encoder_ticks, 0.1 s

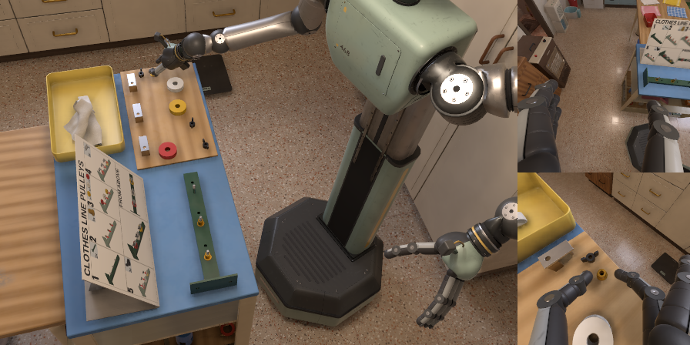R joints -25 23 25 95 5 -50 133, 366 -668 57, 35 -60 -72, -83 -56 5, 32, tips 0 -26 145, 23 102 129, 0 24 147, -23 102 129. L joints 49 138 -61 137 -18 13 -173, 392 474 467, 72 -15 -68, -27 -96 -8, 126, tips 0 76 145, 23 -74 147, 0 -74 147, -23 -74 147. Torso joints 943. Base. Camera 912 602 1431, -36 -43 -83, -82 56 7
1764,2311,2336,3135,2100,1483,3563,32,0,-26,145,23,102,129,0,24,147,-23,102,129,2608,3623,1355,3612,1840,2201,85,126,0,76,145,23,-74,147,0,-74,147,-23,-74,147,943,0,0,2048

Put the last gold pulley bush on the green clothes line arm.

1787,2316,2321,3083,2107,1513,3561,32,0,-26,145,23,102,129,0,24,147,-23,102,129,2609,3624,1356,3612,1840,2202,85,126,0,76,145,23,-74,147,0,-74,147,-23,-74,147,942,0,0,2048
